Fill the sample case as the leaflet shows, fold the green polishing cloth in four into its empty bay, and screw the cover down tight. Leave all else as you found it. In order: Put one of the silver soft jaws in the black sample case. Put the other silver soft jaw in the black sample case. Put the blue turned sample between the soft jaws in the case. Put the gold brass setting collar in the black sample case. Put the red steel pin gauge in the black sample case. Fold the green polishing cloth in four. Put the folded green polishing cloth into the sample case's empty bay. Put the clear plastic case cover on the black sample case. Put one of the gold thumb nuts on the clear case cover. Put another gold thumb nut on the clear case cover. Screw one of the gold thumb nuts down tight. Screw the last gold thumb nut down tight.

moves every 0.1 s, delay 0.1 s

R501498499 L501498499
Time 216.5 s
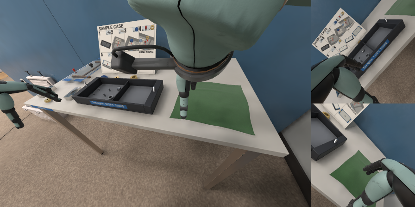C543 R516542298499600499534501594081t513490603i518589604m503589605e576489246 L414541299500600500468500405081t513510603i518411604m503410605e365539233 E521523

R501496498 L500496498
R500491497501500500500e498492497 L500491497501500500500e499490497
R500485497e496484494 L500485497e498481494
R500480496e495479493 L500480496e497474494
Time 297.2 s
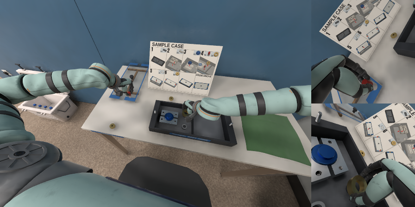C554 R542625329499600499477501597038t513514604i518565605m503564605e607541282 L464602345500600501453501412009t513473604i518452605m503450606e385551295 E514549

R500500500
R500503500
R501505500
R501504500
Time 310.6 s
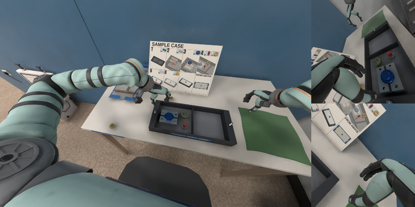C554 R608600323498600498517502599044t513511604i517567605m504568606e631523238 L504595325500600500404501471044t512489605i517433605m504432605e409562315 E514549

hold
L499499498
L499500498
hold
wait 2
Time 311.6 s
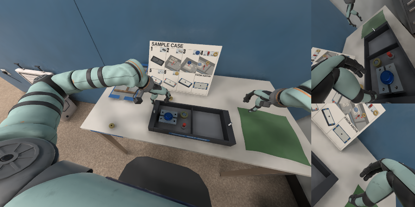C554 R608600322499600498517502599044t513511604i517567605m504568606e632523238 L505596325501600500404501471044t512489605i517433605m504432605e410562315 E514549

B499462499
B499454499
B498447499
B498442499
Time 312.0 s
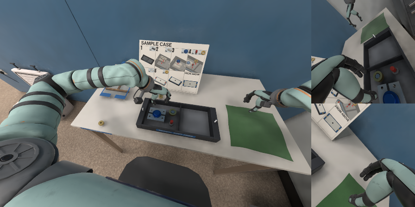C554 R608600322498600498517502599044t513511604i517567605m504568606e629523238 L504596325501600500404501471044t512489605i517433605m504432605e407562316 E514549

B498438499
B498435499
B498433499
B498434498
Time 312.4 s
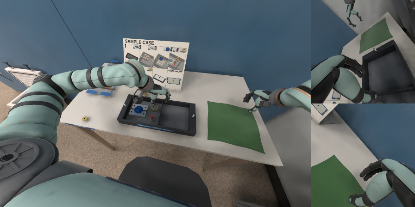C554 R608600323499600498517502599044t513511604i517567605m504568606e628523239 L504596325501600500404501471044t512489605i517433605m504432605e406562316 E514549

B497436498
B498440499
B498445499
B498452499
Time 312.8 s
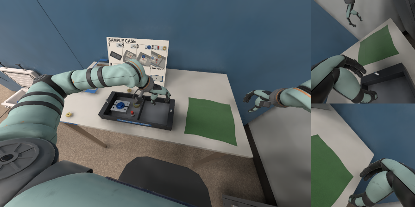C553 R607601323498600498517502599044t513511604i517567605m504568606e627523239 L504596325500600500404500471044t512489605i517433605m504432605e405562316 E514549

L496499500500500500500 B499459500
L497499500 B499467500
B499477499
B500487499
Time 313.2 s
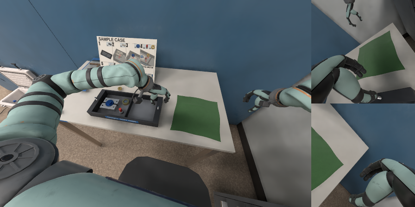C554 R607601323498600498517502599044t513511604i517567605m504568606e628523239 L503596325500600500404500471044t512489605i517433605m504432605e406562316 E514549

hold
hold
hold
hold
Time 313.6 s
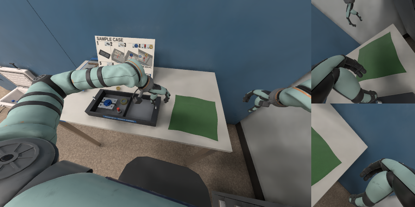C554 R607600323499600498517502599044t513511604i517567605m504568606e631523238 L504596325500600500404500471044t512489605i517433605m504432605e409562315 E514549

hold
hold
hold
hold
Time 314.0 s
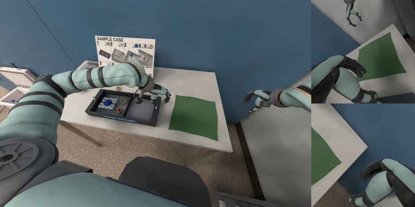C554 R608600323498600498517502599044t513511604i517567605m504568606e631523238 L504596325500600500404500471044t512489605i517433605m504432605e409562315 E514549

hold
E495501
E477505
E455509
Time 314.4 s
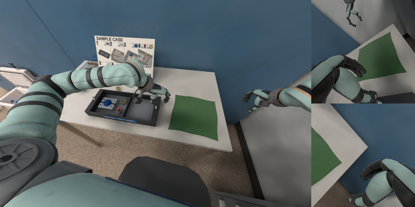C554 R606600324498600498516502599044t513511604i517567605m504568606e631523240 L503596325500600500405500470044t512489605i517433605m504432605e408562314 E514549

E443512
E452510
hold
hold
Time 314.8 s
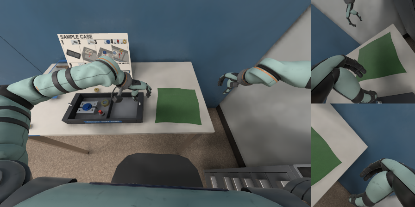C556 R585599345499600498494502600044t513511604i517567605m504568606e626522267 L483595324500600500413500450044t512489605i517433605m504432605e393561293 E501551

hold
hold
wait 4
R496499499499500502500
R492499499498501505500
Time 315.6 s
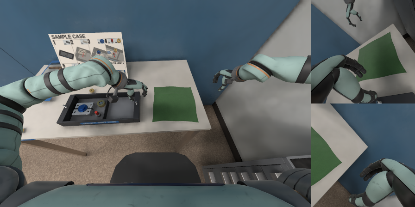C557 R582599347499600498492502600044t513511604i517567605m504568606e625522270 L481595323500600500415500448044t512489605i517433605m504432605e392561291 E500552

R487499499497502508500
R482499500497503511500
R477499500496504514500
R472497501494504517500
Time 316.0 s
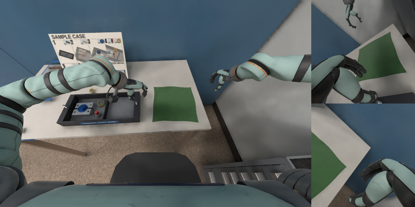C557 R576600347487599494494505600044t513511604i517567605m504568606e625522272 L481595324500600500415500448044t512489605i517433605m504432605e392561291 E500552

R468495502493506520500e493501513
R464492504493508523500e492501514
R461488507492509526500e492504515
R459484509491511529500e491505516
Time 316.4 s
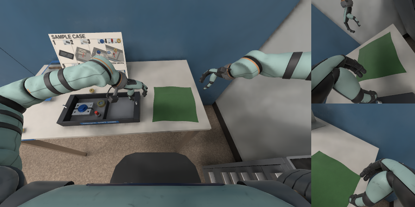C557 R561598348457589486501515599044t513511604i517567605m504568606e622523277 L481595323500600500415500448044t512489605i517433605m504432605e392561291 E500552

R458480513491513531500e490506517
R459477517490516533500e490508517
R462474521489518535500e488509518
R466472526488521535500e488510518
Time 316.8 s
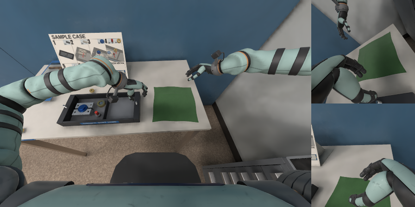C557 R540589354420558487509533594044t512511604i517567605m504568606e618526284 L481595323500600500415500448044t512489605i517433605m504432605e392561291 E500552

R472472532486524536500e488514519
R479474535485526536500
R487480537484528536500e485514518
R494487539482531535500e484516518
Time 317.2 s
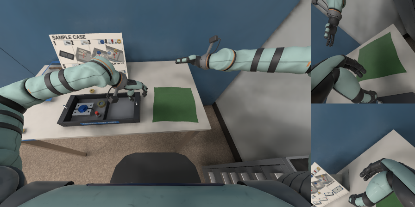C557 R526576369401508513515559579044t512511604i517567605m504568606e612530292 L481595324500600500414500448044t512489605i517433605m504432605e392561291 E500552

R501495539479533533500e483515517
R507506535477533531500e483517516
R510517529475534529500e482517515
R511528521472534527500e481519515
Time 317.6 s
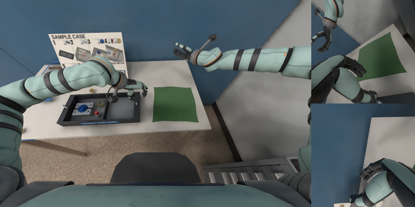C557 R527572388425474560509587549044t512511604i517567605m504568606e605536299 L481595323500600500415500448044t512489605i517433605m504432605e392561290 E500552

R510536512470533524500e481517513
R508543503468532522500e479516513
R506543495467532521500e480515511
R504541488466531521500e482516509
